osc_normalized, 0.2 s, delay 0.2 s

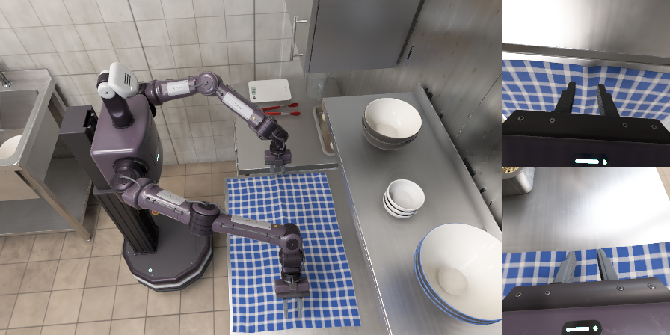R 609 -627 910, -1 -69 -72, -100 1 1, 35. L 630 -34 894, 0 -27 -96, 100 0 0, 34. Camera 463 -913 2172, 3 59 -81, 100 -8 -2

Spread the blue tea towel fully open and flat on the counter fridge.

[0.067, 0.007, -0.053, -0.011, -0.010, 0.025, 0.37, -0.001, 0.001, -0.039, 0.000, 0.000, 0.000, 0.38]
